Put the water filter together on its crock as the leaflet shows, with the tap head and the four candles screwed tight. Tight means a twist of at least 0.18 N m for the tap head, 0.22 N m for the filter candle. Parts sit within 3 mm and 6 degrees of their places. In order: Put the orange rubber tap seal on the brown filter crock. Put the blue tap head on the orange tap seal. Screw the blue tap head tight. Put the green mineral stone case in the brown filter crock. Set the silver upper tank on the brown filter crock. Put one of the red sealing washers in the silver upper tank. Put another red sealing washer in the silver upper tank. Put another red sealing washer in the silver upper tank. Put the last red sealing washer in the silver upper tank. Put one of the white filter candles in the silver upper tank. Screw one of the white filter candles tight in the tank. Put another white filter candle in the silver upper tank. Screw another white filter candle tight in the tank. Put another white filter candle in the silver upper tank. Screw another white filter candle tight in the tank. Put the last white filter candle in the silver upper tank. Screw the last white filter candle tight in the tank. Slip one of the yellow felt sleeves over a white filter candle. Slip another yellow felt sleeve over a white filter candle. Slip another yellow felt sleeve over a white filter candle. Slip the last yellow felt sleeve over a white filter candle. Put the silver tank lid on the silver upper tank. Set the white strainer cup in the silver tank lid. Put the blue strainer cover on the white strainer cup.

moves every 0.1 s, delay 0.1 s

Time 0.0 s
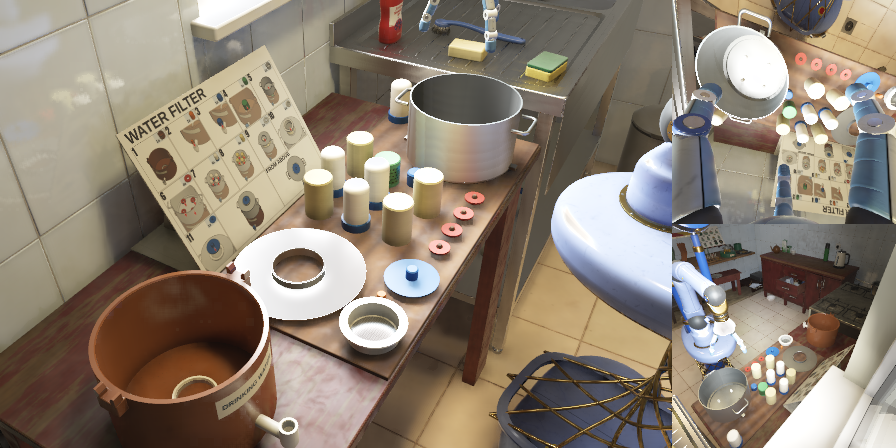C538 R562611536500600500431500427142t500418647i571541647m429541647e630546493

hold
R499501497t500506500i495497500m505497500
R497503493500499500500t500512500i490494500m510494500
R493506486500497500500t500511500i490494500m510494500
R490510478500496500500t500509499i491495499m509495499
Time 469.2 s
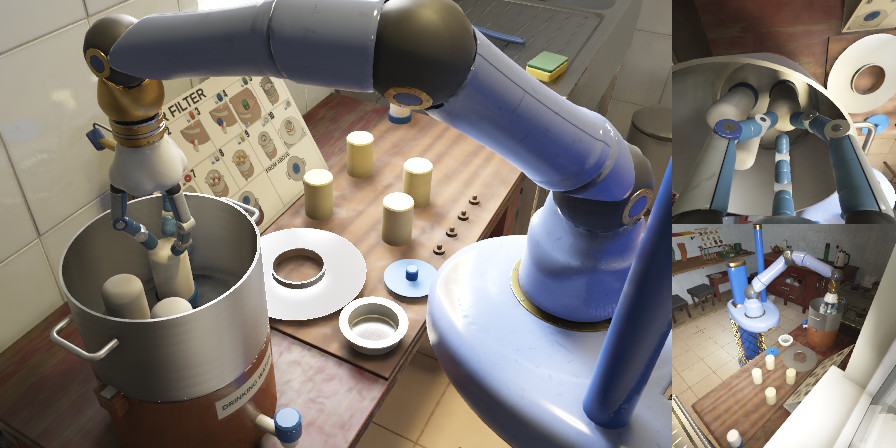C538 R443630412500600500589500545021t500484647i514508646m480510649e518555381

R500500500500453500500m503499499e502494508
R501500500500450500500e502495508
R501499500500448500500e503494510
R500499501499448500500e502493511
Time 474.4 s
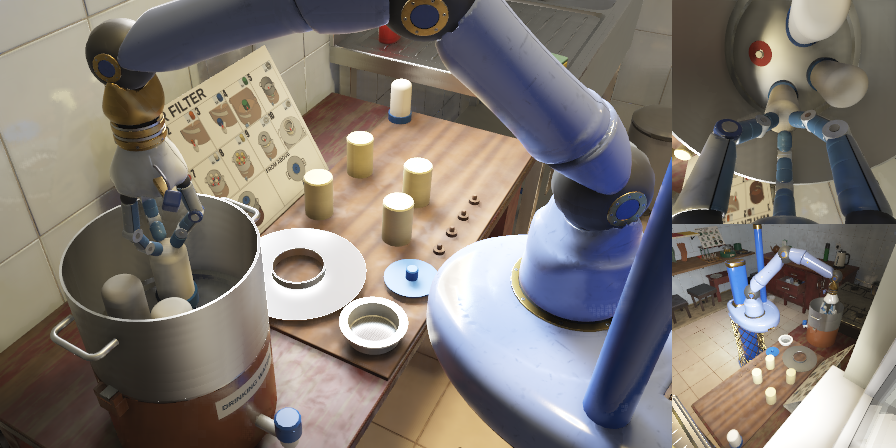C538 R444631412500600500401500510016t500485646i514508647m486509647e521547397

R501506500500553499500
R501506500500552499500
R501506499500542499500
R501506498500530499500m500493499
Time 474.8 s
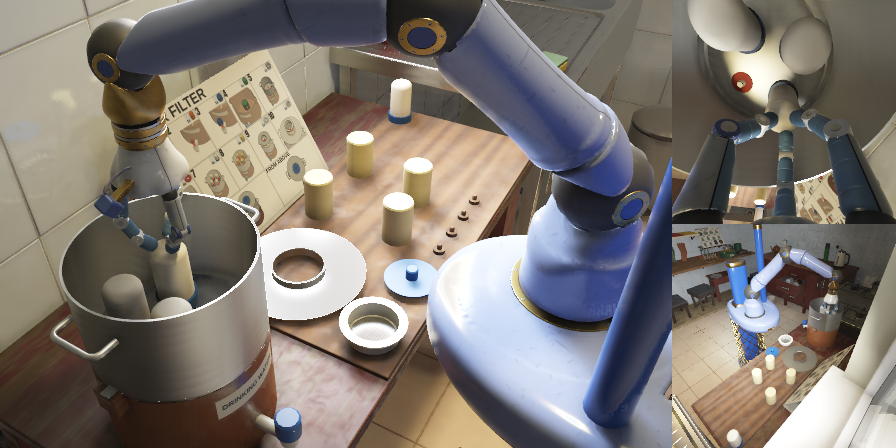C538 R444631412500600500437500577017t500484646i515507647m488511647e520549392

R501506498500517499500i499503500
Ri498504500
Rm498491499
Ri497504500
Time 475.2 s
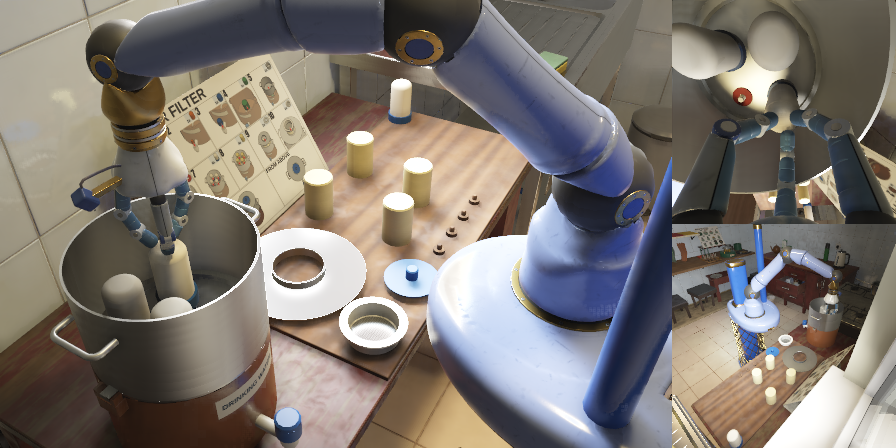C538 R444631413500600501461499592017t500484646i516507647m489512646e520550390

R501505497t500497500i500505499m494492499
R501502497t500490501i506508499m488495499
R501499497501500500500t500485500i512512499m481500499
R500497498503500501500t500485500i516510500m478506500
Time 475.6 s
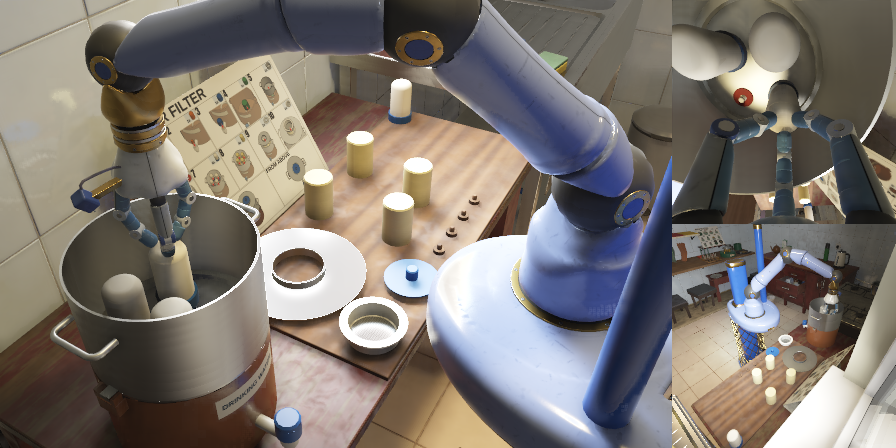C538 R444632412500600501461500592022t500480646i516512646m484507645e520550390

R500497500504501501500i511504500m489510501e502500491
R501501500i505499500m498509501
R501504499502500500500
R501506500
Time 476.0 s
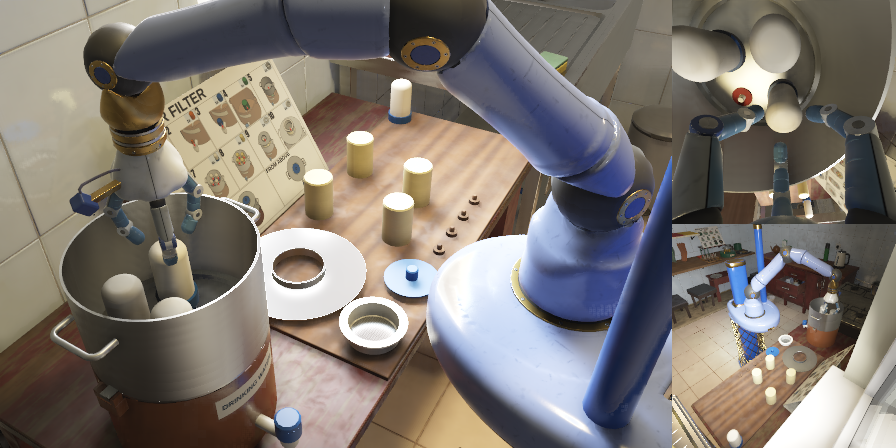C538 R444631412499600505461495592055t500465646i530519646m468515646e521549387

R501508501501500500500
R500509500
R499509500
R500508500
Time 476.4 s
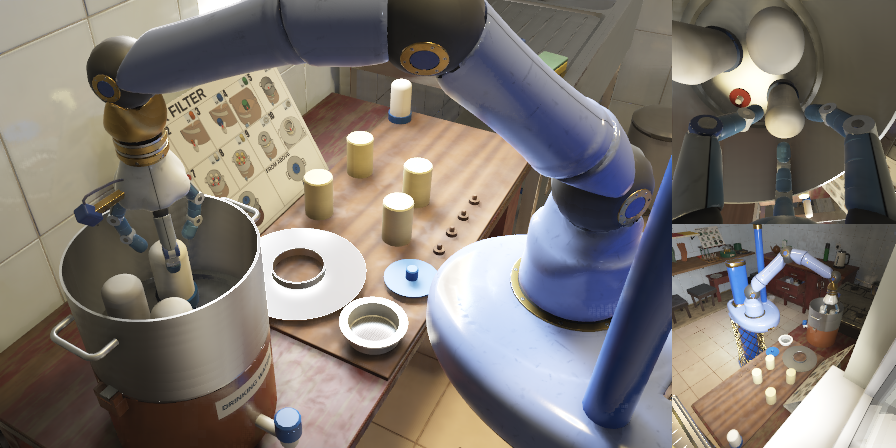C538 R444635412499600506461494592055t500465646i530518646m469517646e520550386

R500507500
R500504500
R500502500
hold
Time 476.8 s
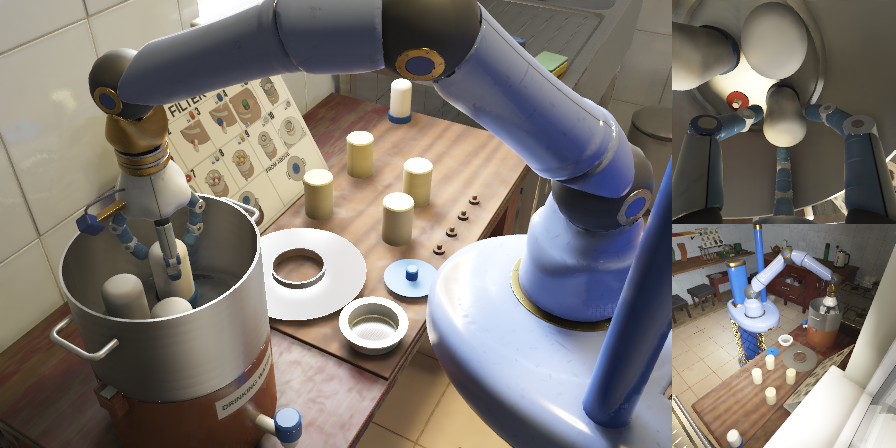C538 R444638412499600506461494592054t500465646i530518646m469517646e519551386

R500500500
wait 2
Rt500505500i496498500m504498500
hold
Rt500505500i497498500
Rt500505500i500499500m504498500
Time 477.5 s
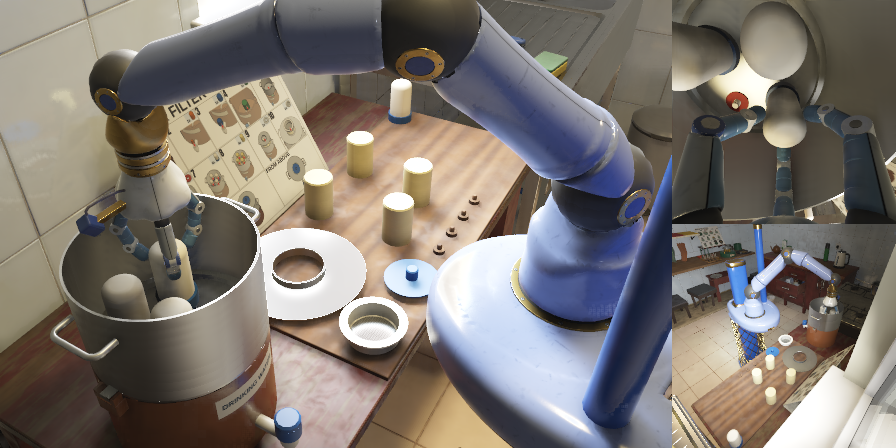C538 R444638412499600506461494592048t500469646i528517646m472516646e519551386

Rt500503499i497498499m503498499
Rt500507497i490494497m510495497
Rt500512495i484491494m515491494
Ri483491494m516491494
Rt500512496i484491494
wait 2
R500500500500502500500
R500500500500505500500
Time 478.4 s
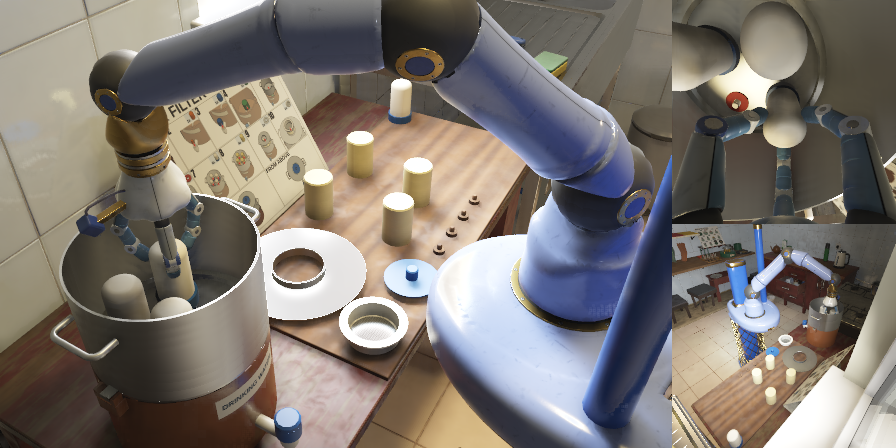C538 R444638412499600506462494592044t500471646i526515646m473515646e519551386

R500500500500507500500
R500500501500509500500
R500499501500510500500
R500500501500510500500i483494494m514490494
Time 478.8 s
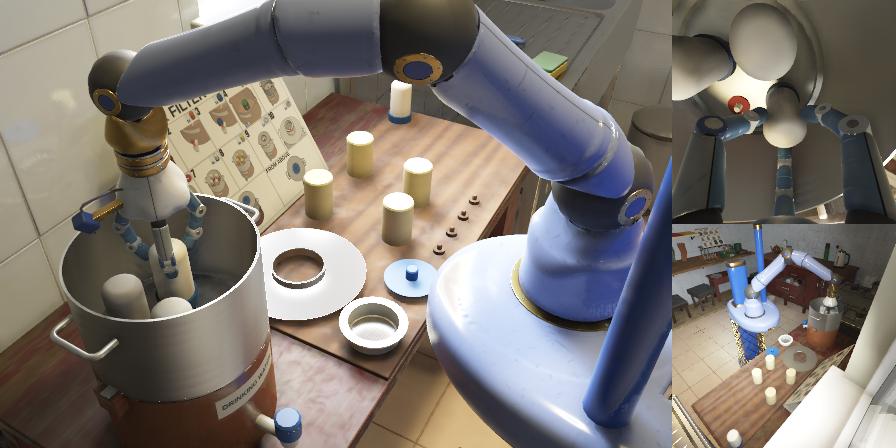C538 R444638412500600506472494596044t500471646i527514646m474516646e519552386

R500500501500509500500
R500500500501509500500
R500500501501510500500
R500500501500510500500i482495494m513489494
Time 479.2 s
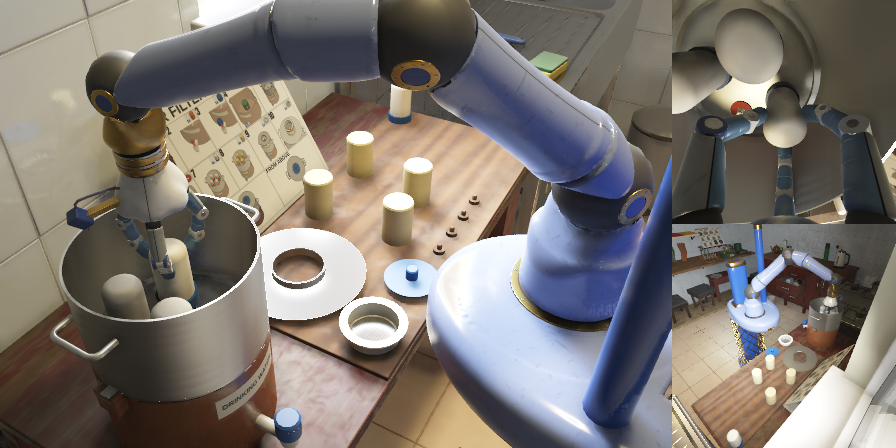C538 R444638412501600507485493599044t500471646i528514646m475516646e519553385

R500500501500509500500
R501500501500507500500i481497494m512488494
hold
hold
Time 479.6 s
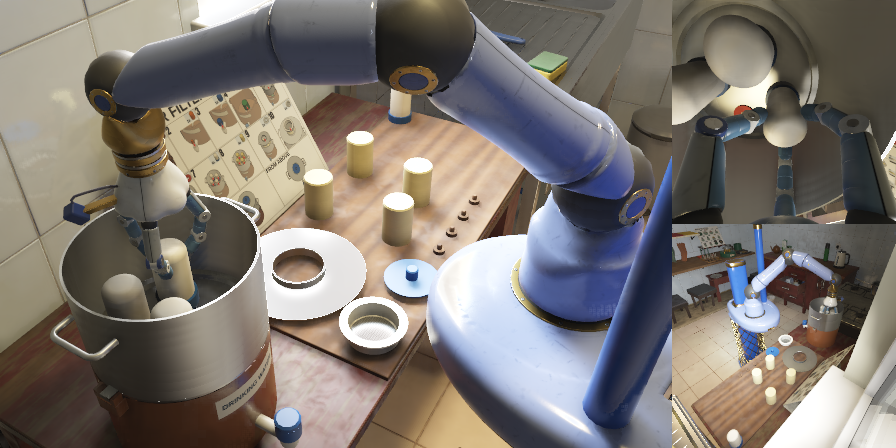C538 R444638412501600507495493600044t500471646i528513646m475516646e518553384

R500499501500500500500t500509497i485498496m509491496
R500498501500498500500t500503499i495499499m503497499
R500497501500494500500t500499500i501500500m499500500
R500494500500491499500t500499500i501501500m499501500
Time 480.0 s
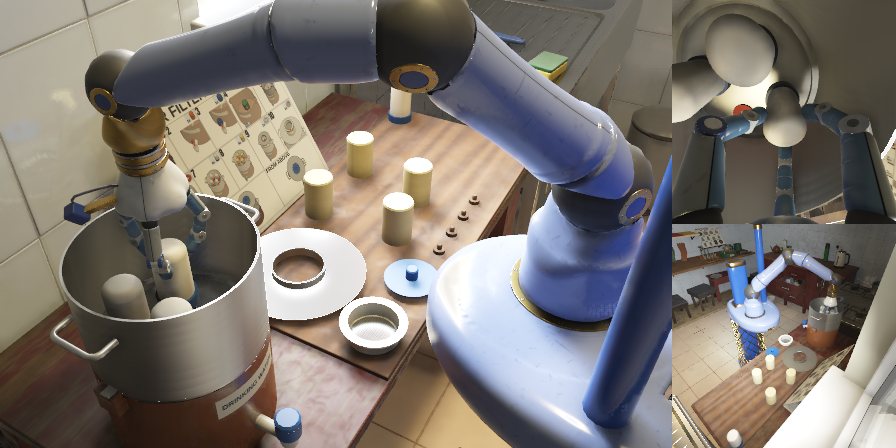C538 R444638412501600507492494599046t500470646i529514646m475516646e518553385

R499489500500492499500t500499500i501501500m499502500
R499484499500495500500t500499500i502501500m499501500
R500478499499496500500i501500500m499501500
R501470498498496500500t500498500i500501500m498500500
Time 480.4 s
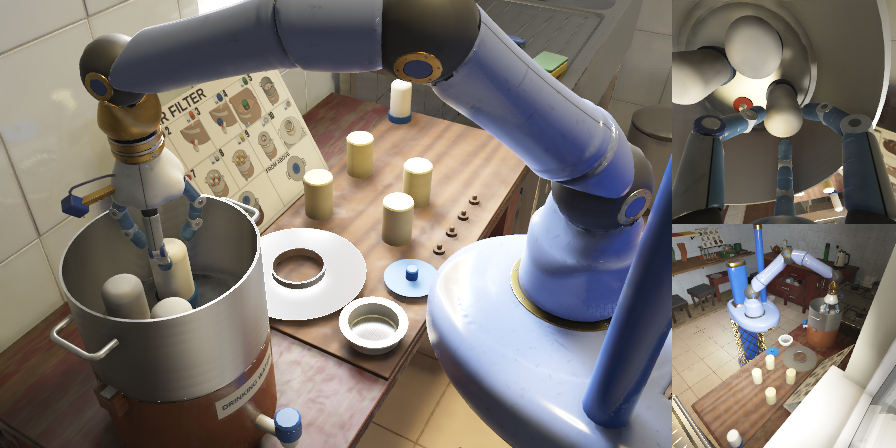C538 R444632412501600507482494598049t500468647i531515647m473518646e519551386

R501462496497496500500t500498500i499502500m498500500e507493504
R502458496496496500500
R507465508496495500500
R513473524497494500500i500501500m499500500
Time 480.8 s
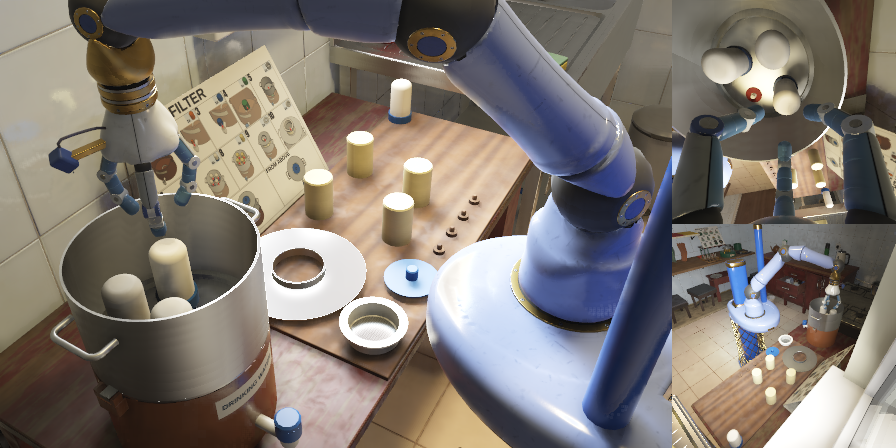C538 R444616411500600502475498597052t500466647i530516647m471518646e523548388

R517487536498494499500
R518498541500494499500
R518503543500494500500
R518502542500495500500
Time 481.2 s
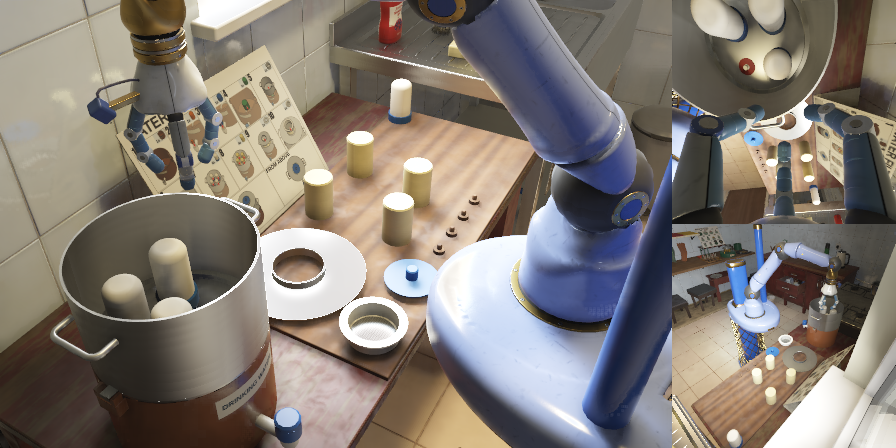C538 R452611427500600500466500594052t500466647i530517647m471518646e527543396

R518502543500495500500
R517502543501494500500
R517502543501494500500
R518502542500494499500e498500515
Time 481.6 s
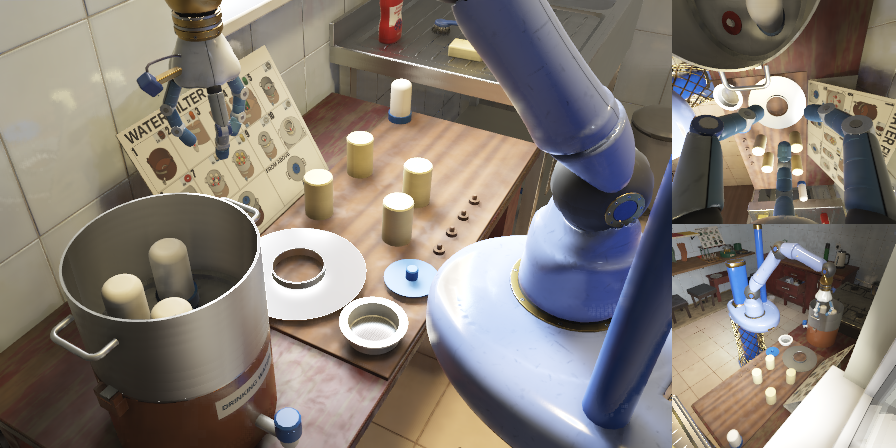C538 R459612446500600500458500591053t500466647i530517647m470518646e529540403

R518503540500494499500e498501514
R519505540501495500500e500501516
R519507541501495500500e499502518
R518508542500495500500e497504520
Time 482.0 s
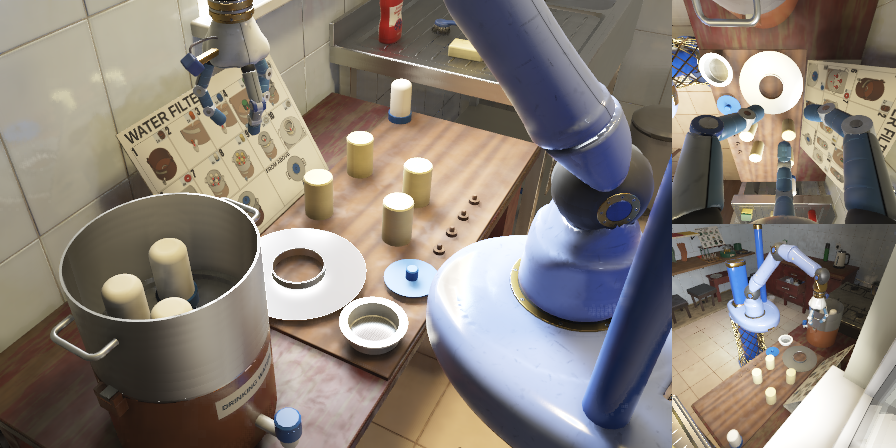C538 R467614464501600500450500587053t500466647i530517647m470518646e528540411

R518511541500495500500e496505520
R518512539501495500500
R518515539501496500500
R517518539500496500500
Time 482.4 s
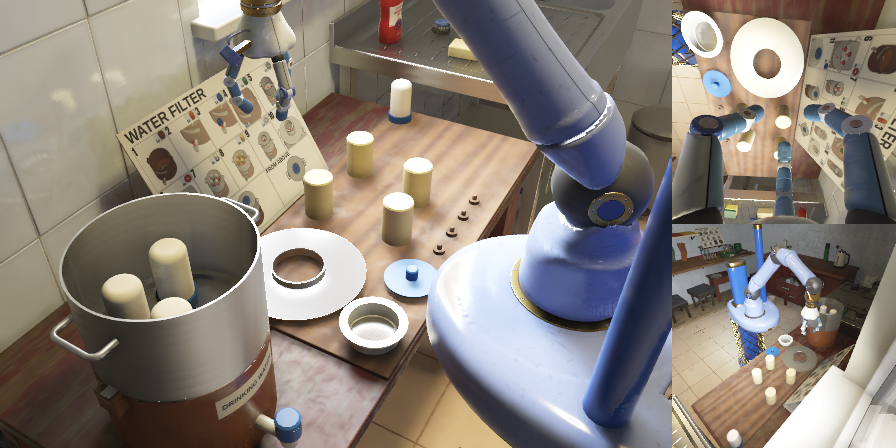C538 R475619481501600500444501583053t500466647i530517647m470518646e527542420

R516519539500496500500
R516519538501496500500
R517518537501496500500
R518517537500496500500
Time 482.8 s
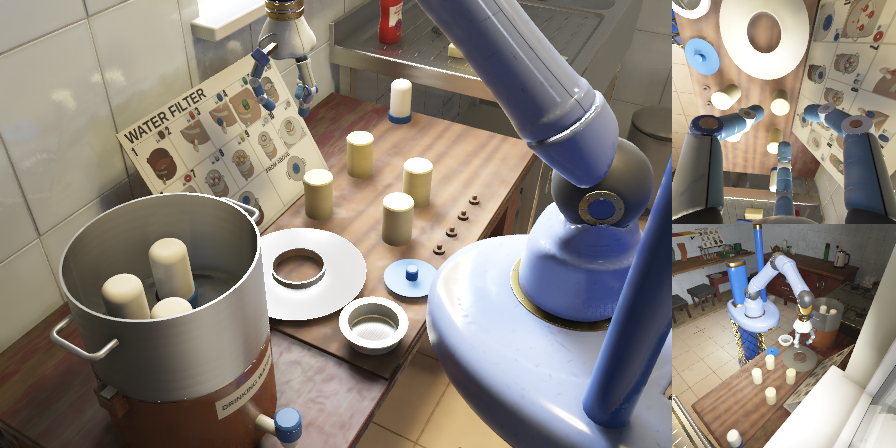C538 R482628499501600500439501579053t500466647i530517647m470518646e524547431

R518516537500496501500
R518517537501496501500
R518517537501496500500
R518518537501496500500e500521527
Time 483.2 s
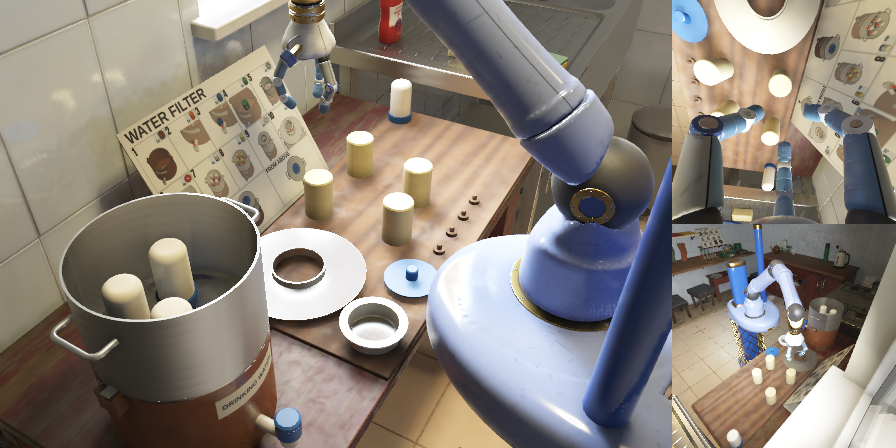C538 R490635515501600499434501575053t500466647i530517647m470518646e524554443

R519519538501496500500
R520519537501496500500
R519517532500496501500
R515514527500497501500
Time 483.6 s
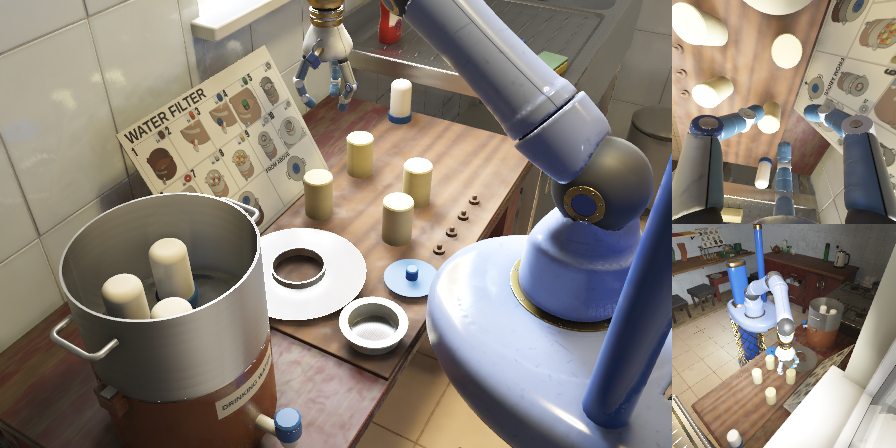C538 R498644531501600499429501571053t500466647i530517647m470518646e526564456

R510509519501498500500
R507505512
R504502506
hold
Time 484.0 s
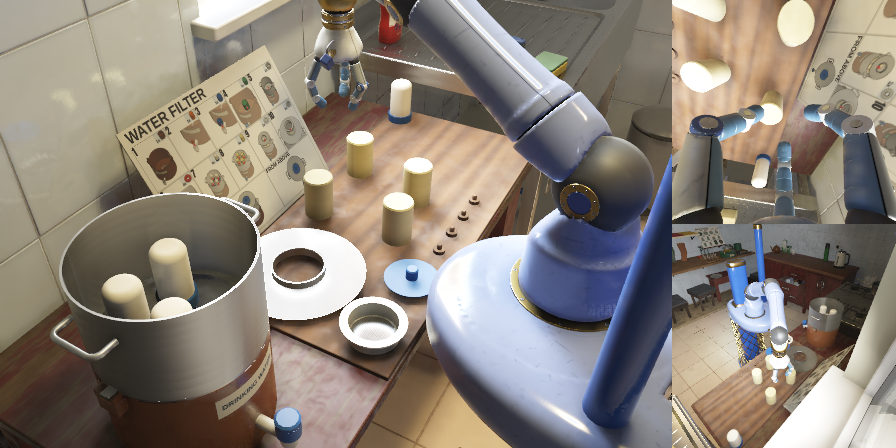C538 R502647539501600500427501569053t500466647i530517647m470518646e528570464

hold
hold
hold
B501494500
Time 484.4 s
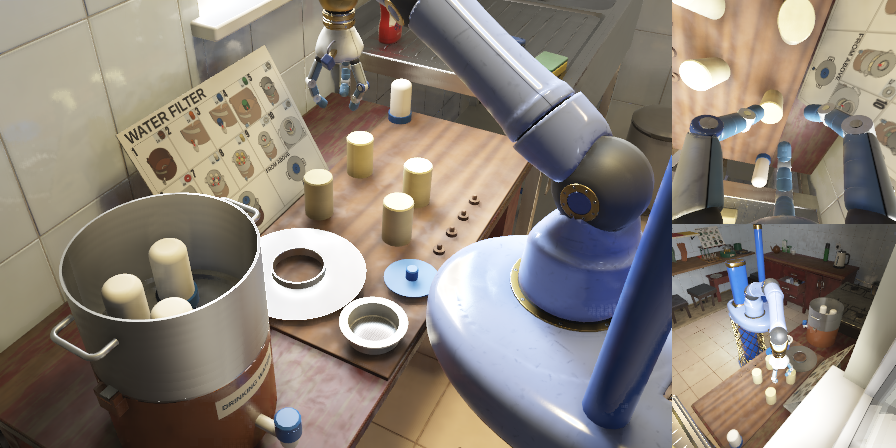C538 R502647539501600500427501569053t500466647i530517647m470518646e529570464

B503484500
B505474500
B507465500
B508455500
